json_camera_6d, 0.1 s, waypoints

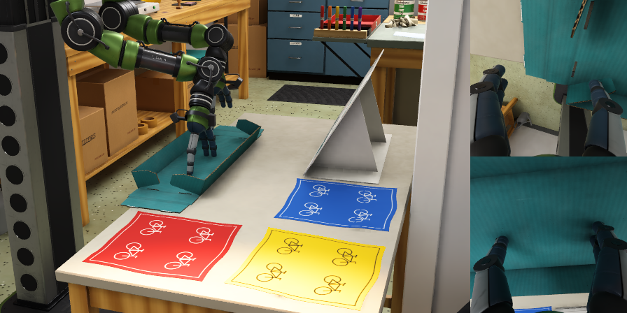R -94 10 1781, 2 94 34, 32 -33 89, 126, tips 0 -75 145, 12 74 147, -12 74 147. L -50 -131 2044, 9 84 53, -31 53 -79, 126, tips 0 75 145, 12 -74 147, -12 -74 147. Base. Camera 621, -1 -94 -34
{"right": {"position": [-0.094, 0.010, 1.781], "rotation": [-0.946, -0.096, 0.309, 0.323, -0.327, 0.888], "gripper": 0.126, "thumb": [0.000, -0.075, 0.145], "index": [0.012, 0.074, 0.147], "middle": [-0.012, 0.074, 0.147]}, "left": {"position": [-0.050, -0.131, 2.044], "rotation": [0.946, 0.099, -0.309, -0.313, 0.529, -0.789], "gripper": 0.126, "thumb": [0.000, 0.075, 0.145], "index": [0.012, -0.074, 0.147], "middle": [-0.012, -0.074, 0.147]}, "base": [0.000, 0.000, 0.000]}

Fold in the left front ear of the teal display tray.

{"right": {"position": [-0.095, 0.015, 1.782], "rotation": [-0.947, -0.099, 0.306, 0.321, -0.329, 0.888], "gripper": 0.117, "thumb": [0.000, -0.068, 0.148], "index": [0.012, 0.070, 0.148], "middle": [-0.012, 0.068, 0.149]}, "left": {"position": [-0.064, -0.126, 2.040], "rotation": [0.946, 0.099, -0.308, -0.313, 0.526, -0.791], "gripper": 0.126, "thumb": [0.000, 0.076, 0.145], "index": [0.012, -0.074, 0.147], "middle": [-0.012, -0.073, 0.146]}, "base": [0.000, 0.000, 0.000]}
